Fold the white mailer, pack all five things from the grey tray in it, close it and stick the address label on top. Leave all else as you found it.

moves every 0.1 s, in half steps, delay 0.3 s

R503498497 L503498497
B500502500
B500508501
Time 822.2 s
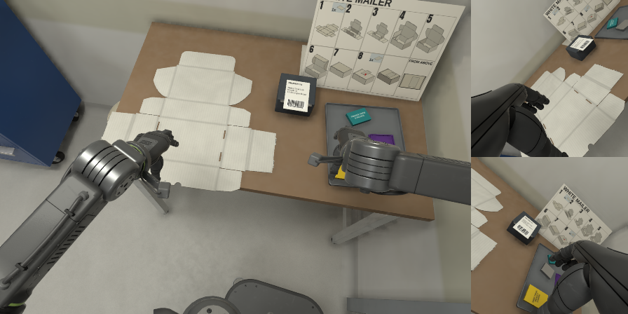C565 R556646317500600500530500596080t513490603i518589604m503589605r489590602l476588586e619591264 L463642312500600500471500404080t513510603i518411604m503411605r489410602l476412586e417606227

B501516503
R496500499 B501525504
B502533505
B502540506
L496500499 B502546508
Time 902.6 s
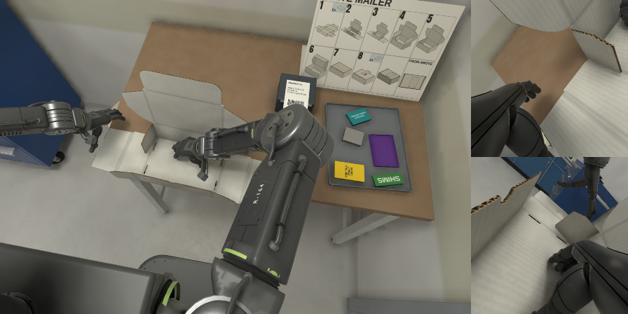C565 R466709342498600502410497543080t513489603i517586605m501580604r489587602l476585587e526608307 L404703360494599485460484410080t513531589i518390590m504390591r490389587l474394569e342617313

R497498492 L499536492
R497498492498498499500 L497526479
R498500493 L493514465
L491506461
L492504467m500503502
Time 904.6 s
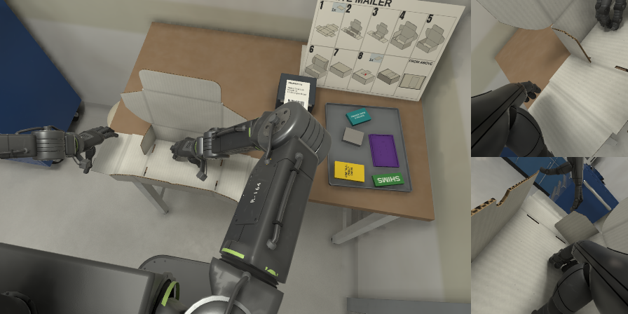C565 R465709342498600502409498542080t512491604i517586605m503585605r489587602l476585587e525607308 L399701341496600492457491410080t513531589i517390590m503390591r490389587l474394569e330617300

L465516399508524494500
L476514427
L487508460501510498500
hold
hold
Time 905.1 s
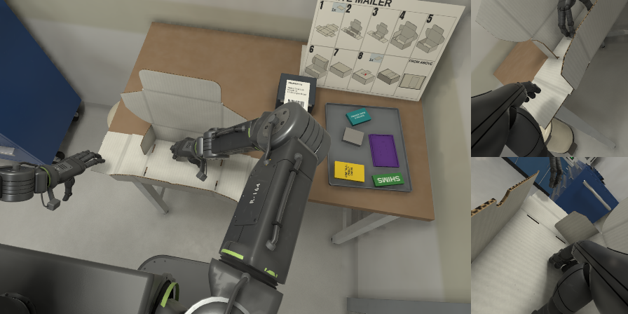C565 R465709342498600502409498542080t512491604i517586605m503585605r489587602l476585587e525607308 L391702320500600500443500418080t513531589i517390590m503389591r490389587l474394569e321614283

hold
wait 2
Le498504493
Le498510487
Le496514480
hold
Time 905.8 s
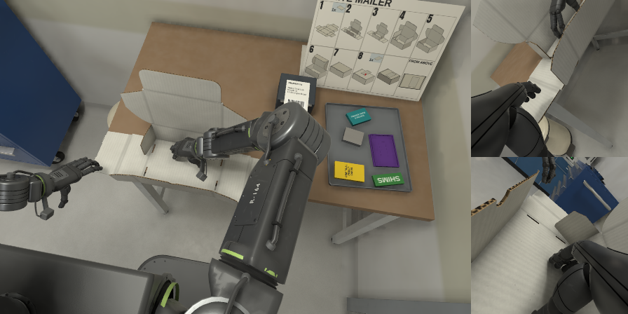C565 R465709342498600502409498542080t512491604i517586605m503585604r489587602l476585587e525607308 L391703319500600500441500419080t513531589i517390590m503389591r490389587l474394569e320614282

Le497514482
hold
Le497516479
hold
Le497518476
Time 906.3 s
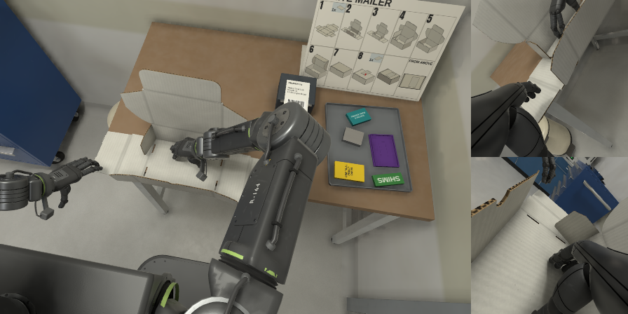C565 R465709342498600502409498542080t512491604i517586605m503585604r489587602l476585587e525607308 L391703319500600500441500419080t513531589i517390590m503389591r490389587l474394569e319616279

Le497518476
Le498522472
L503502497e498522472
L506512466500506500500e496516470
L512524428500512500500
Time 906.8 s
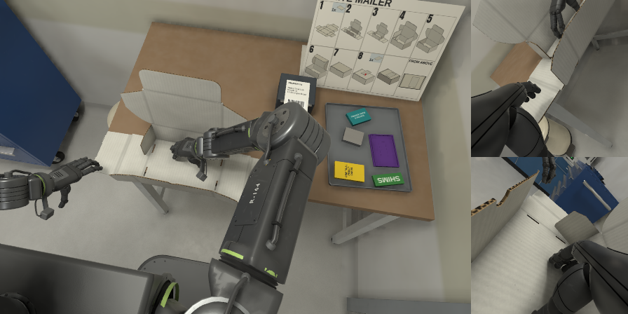C565 R465709342498600502409498542080t512491604i517586605m503585604r489587602l476585587e525607308 L391703319500600500441500419080t513531589i517390590m503389591r490389587l474394569e319620274

L534534408500514500500
L556538414
L571530451500502500500
L577518493500498500500
L561506537500504500500
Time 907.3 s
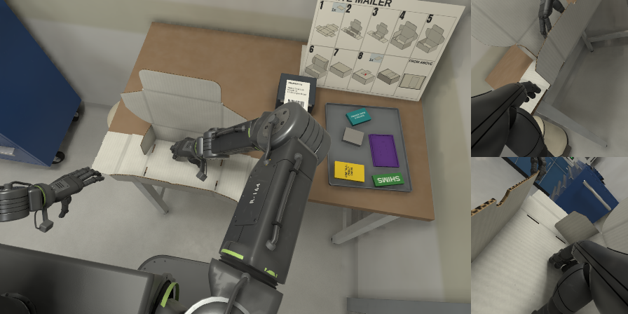C565 R465709342498600502409498542080t512491604i517586605m503585604r489587602l476585587e525607308 L394707308500600500437500423080t513531589i517390590m503389591r490389587l474394569e319626268

L537500564498516499500
L510496577500530500500
L496494578500540500500
L493494573500544500500r499499500
L501494567501546498500
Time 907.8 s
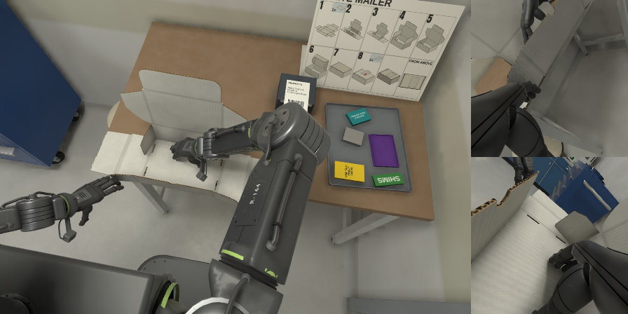C565 R465709342498600502409498542080t512491604i517586605m503585604r489587602l476585587e524607308 L406710310500600500433500426080t513531589i517390590m503389591r490389588l474394569e325638270

L509494560501548498500
L516496556501548498500
L519496551500548500500
L521496549500548500500
L525496545498548499500
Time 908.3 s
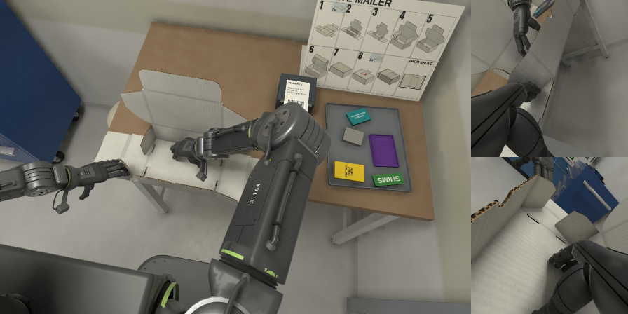C565 R465709342498600502409498542080t512491604i517586605m503585604r489587602l476585587e525607308 L405709324500600500413500451080t513531589i517390590m504390591r489389588l474394569e327634283

L526498541498548499500m500498499
L529498533498548499500
L532498530500548500500
L539500525500548500500
L547504522500548500500
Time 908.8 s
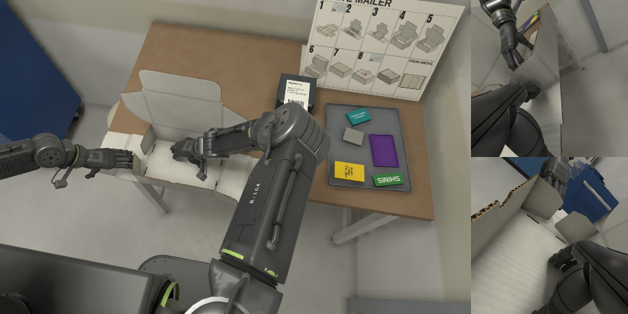C565 R465709342498600502409498542080t512491604i517586605m503585604r489587602l476585587e525607308 L409709334501600499401500484080t513531589i517390590m504390591r489389588l474394569e333636293

L559510505500546500500
L569514491500542500500i501499498m500501500
L559514480502528501500
L543510474
L523504480
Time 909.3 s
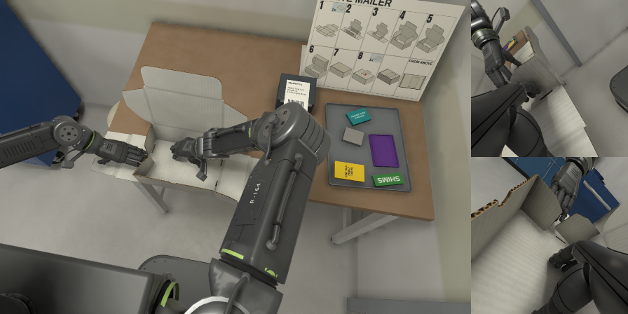C565 R465709342498600502409498542080t512491604i517586605m503585604r489587602l476585587e525607308 L418710339501600499402501518080t513531589i517391591m503389590r489389588l474394569e344642302

L509502487500502500500i501498499
hold
hold
hold
hold
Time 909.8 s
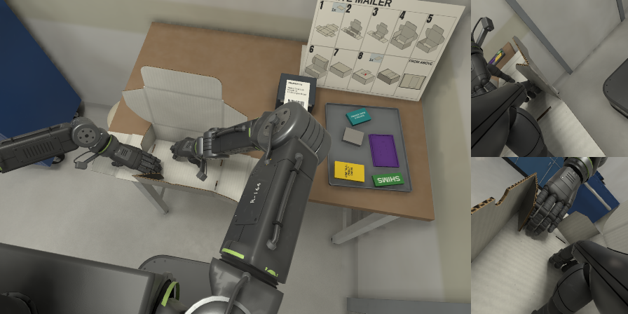C565 R465709342498600502409498542080t512491604i517586605m503585604r489587602l476585587e525607308 L425711335500600500404500527080t513531589i517390589m503390590r489389588l474394569e347644303

hold
L480498517500494500500i501500500
L460496531500486500500
L448496529500474500500
L447496515500466500500i501500501e459474478
L441494504500468500500
L430488498500476500500
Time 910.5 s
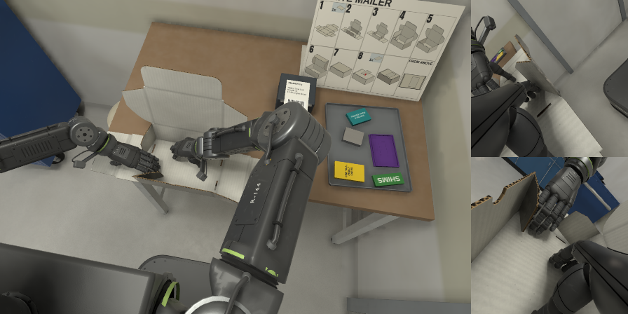C565 R465709342498600502409498542080t512491604i517586605m504585604r489587602l476585587e525607308 L421711338501600499403501523080t513531589i518389589m503390590r489389588l474394569e345643302

L424482493501484498500i499501500
L428476483500486497500
L445476460501478493500
L464476440500470487500
L477482425500462484500
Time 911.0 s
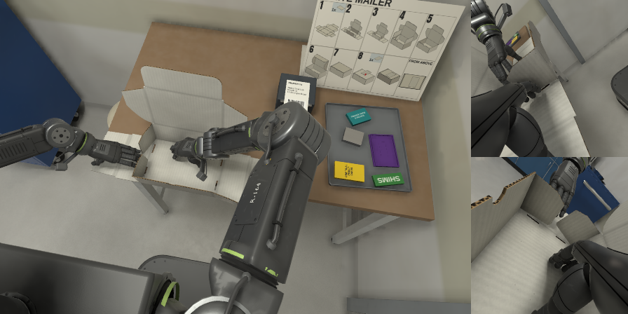C565 R465709342498600502409498542080t512491604i517586605m503585604r489587602l476585587e525607308 L407709338501600500400501505080t513531589i518390590m503390590r489389588l474394569e334636295

L485488419502460483500
L492494417503460481500
L498498416504462480500
L511500423504466480500
L526502427504472480500
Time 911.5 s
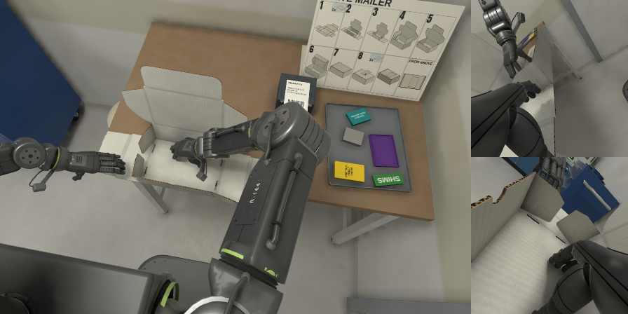C565 R465709342498600502409498542080t512491603i517586605m503585604r489587602l476585587e525607308 L400705325510599503402510481080t513531589i517390590m504390590r489389588l474394569e323625282

L540502432504476480500
L558502439506474481500
L568504448507470482500
L578508461509470487500
L579510476509474489500
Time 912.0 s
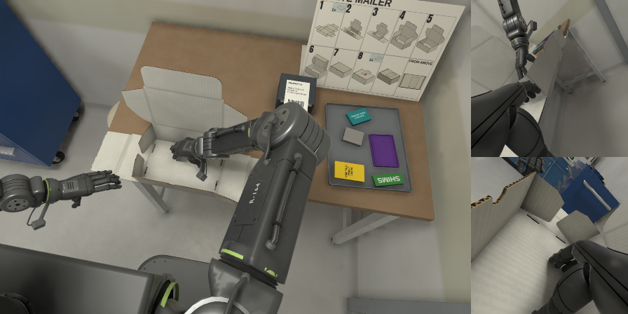C565 R465709342498600502409498542080t512491603i517586605m503585604r489587602l476585587e524607308 L405705310523597510411525461080t513531589i517390590m503390590r489389588l474394569e320628269

L567506499505482494500
L547502519
R504518498 L526498528
L513498527
L507498522
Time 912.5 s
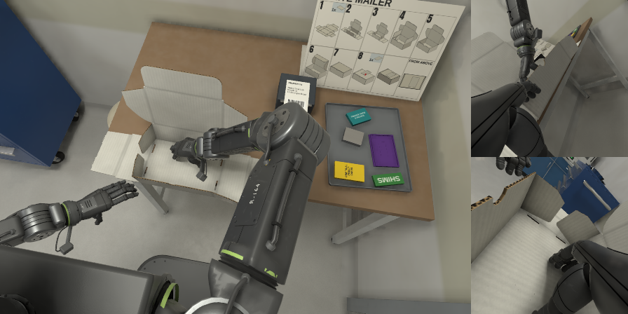C565 R465709342498600502409498542080t512491604i517586605m503585604r489587602l476585587e524607308 L420706305529594519422534448080t513531589i517390590m503390590r489389588l474394569e331649249

L504498520
L504500514
hold
hold
L502500501
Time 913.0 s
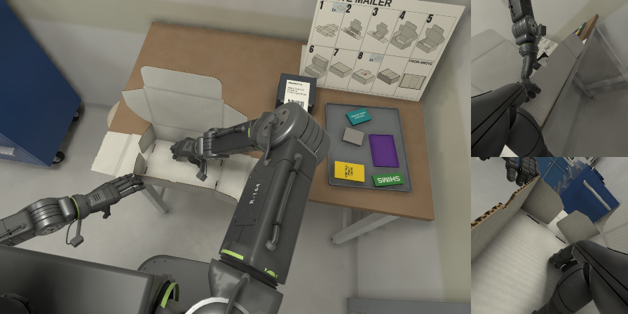C565 R465709342498600502409498542080t512491603i517586605m503585604r489587602l476585587e524607308 L423706310529594519422535447080t513531589i517390590m503390590r490389588l474394569e332651253

L501500496
L499500489
L497498482
L490500478
L464504474500492500500
L434510475500484500500
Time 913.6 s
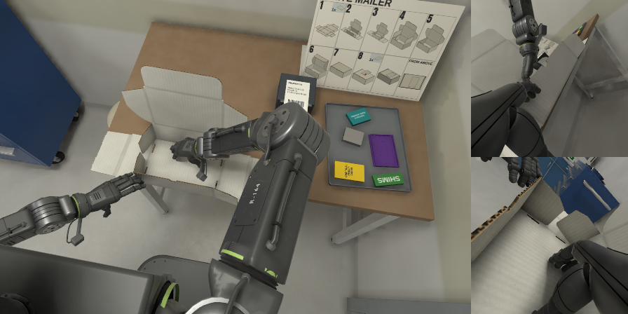C565 R465709342498600502409498542080t512491603i517586605m503585604r489587602l476585587e524607308 L422706309529594519422535447080t513531589i517390590m503390590r489389588l474394569e332650252

L410516486500476500500
L399524501500472500500
L398532515500470503500
L401540523500468503500
L407544528500466503500
